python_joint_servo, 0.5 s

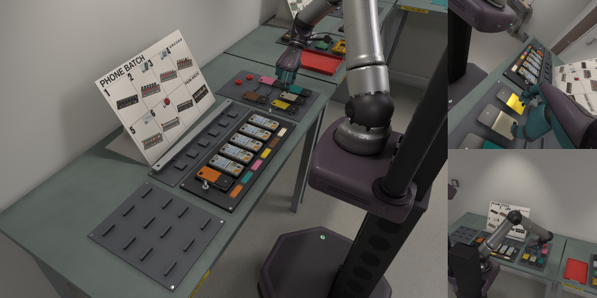R joints 50 42 1 87 23 82 -148, 379 -268 65, 0 1 -100, -1 100 1, 51, tips 15 14 125, 24 80 125, 7 80 125, -10 40 66, -22 39 60. Torso joints 681. Camera 5 819 737, 39 -64 -67, -85 -52 0
arm.servo_j([0.866, 0.732, 0.020, 1.515, 0.401, 1.427, -2.592])
arm.gripper.move(0.051)
arm.move_thumb(0.015, 0.014, 0.125)
arm.move_index(0.024, 0.080, 0.125)
arm.move_middle(0.007, 0.080, 0.125)
arm.move_ring(-0.010, 0.040, 0.066)
arm.move_little(-0.022, 0.039, 0.060)
torso.move(0.681)

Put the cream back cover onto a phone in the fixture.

arm.servo_j([0.881, 0.822, 0.003, 1.480, 0.397, 1.384, -2.639])
arm.gripper.move(0.052)
arm.move_middle(0.006, 0.080, 0.126)
torso.move(0.680)
